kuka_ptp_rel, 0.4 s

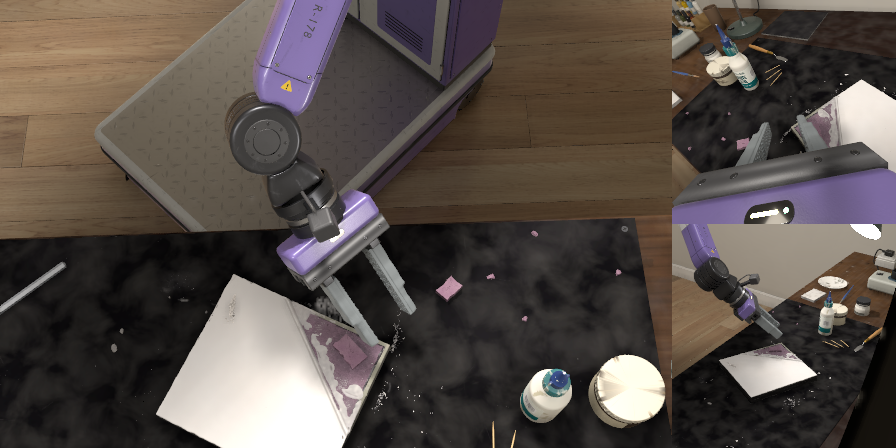R joints -125 100 123 112 151 54 -105, 399 626 64, 7 72 -69, 100 -9 0, 46. Torso joints 355. Camera 617 820 1017, -25 -30 -92, -69 72 -5

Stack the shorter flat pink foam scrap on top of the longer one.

PTP_REL {A1 -7.36, A2 -0.41, A3 0.99, A4 -1.86, A5 3.05, A6 -6.20, A7 2.94}
GRIP(46.2)
SET_torso({t1 -2.6})
